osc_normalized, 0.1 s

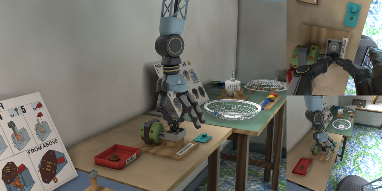R 510 -206 119, -6 -2 -100, -99 -12 6, 6, tips 0 -17 175, 30 99 175, 0 13 178, -30 99 175. Camera -22 808 480, 54 -81 -23, -84 -55 -2

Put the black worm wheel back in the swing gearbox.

[0.001, -0.001, -0.011, 0.000, 0.000, 0.000, 1.00, 0.000, 0.000, 0.000, 0.000, 0.000, 0.000, 0.000, 0.000, 0.000, 0.000, 0.000, 0.000]
